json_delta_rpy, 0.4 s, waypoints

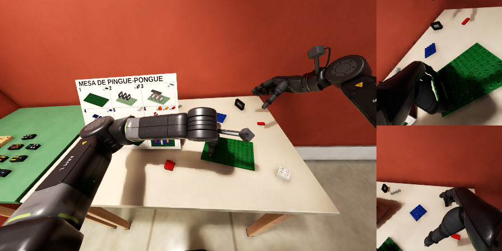R 731 -69 145, -18 68 -71, 97 26 0, 96, tips 15 -12 123, 21 106 124, 4 106 125, -13 107 122, -28 104 102. L 528 76 40, 0 0 -100, -100 -2 0, 39, tips 14 -8 125, 15 -80 125, 6 -45 63, -10 -43 56, -22 -42 51. Base. Head 20 28. Camera 218 31 433, 67 30 -68, 33 -94 -9

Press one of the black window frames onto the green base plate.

{"right": {"position": {"x": -0.1, "y": -0.3, "z": 0.4}}, "left": {"position": {"x": 0.0, "y": 0.0, "z": -2.0}, "rotation": {"roll": -0.6, "pitch": 0.2, "yaw": 0.5}, "grip": 0.25, "thumb": {"thumb_x": 1.8, "thumb_y": -34.0, "thumb_z": -6.0}, "index": {"index_x": 4.0, "index_y": 32.8, "index_z": -8.9}, "middle": {"middle_x": 0.0, "middle_y": -0.1, "middle_z": 0.0}, "ring": {"ring_x": -0.2, "ring_y": 0.6, "ring_z": 0.2}, "little": {"little_x": 0.4, "little_y": 0.0, "little_z": 0.0}}}
